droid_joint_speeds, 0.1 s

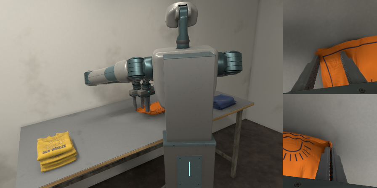R joints 69 -14 -91 97 70 -96 73, 370 224 54, 0 0 -100, -59 81 1, 3. L joints 67 57 -87 119 71 -81 -81, 494 303 17, 0 -1 -100, 60 -80 1, 53. Torso joints 722. Base. Camera -946 118 665, 93 10 -34, 8 -99 -8

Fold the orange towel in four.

[0.00, 0.01, 0.00, 0.00, 0.00, 0.00, 0.00, 0.96, 0.01, 0.06, 0.02, 0.03, 0.03, 0.02, -0.03, 0.55, 0.000, 0.000, 0.000, 0.00]
